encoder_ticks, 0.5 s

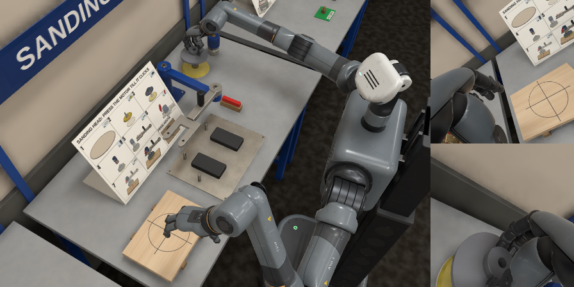R joints 64 47 -29 39 -135 65 -160, 779 -390 957, 1 1 -100, 92 -39 1, 41, tips 17 19 124, 26 76 125, 6 76 125, -15 70 121. L joints 2 65 47 128 79 -109 20, 405 452 1143, 0 0 -100, -100 0 0, 96, tips 17 13 122, 29 -106 123, 6 -107 125, -18 -107 121. Torso joints 605. Base. Camera 193 858 2119, 22 -56 -80, -93 -37 1
2781,2587,1722,2493,506,2784,229,41,17,19,124,26,76,125,6,76,125,-15,70,121,2070,2787,2581,3507,2942,804,2276,96,17,13,122,29,-106,123,6,-107,125,-18,-107,121,605,0,0,2048

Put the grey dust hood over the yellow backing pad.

2770,2590,1701,2516,485,2781,249,26,18,27,123,26,70,124,6,74,124,-15,70,121,2070,2787,2581,3507,2942,803,2276,96,17,13,122,29,-106,123,6,-107,125,-18,-107,121,605,0,0,2048
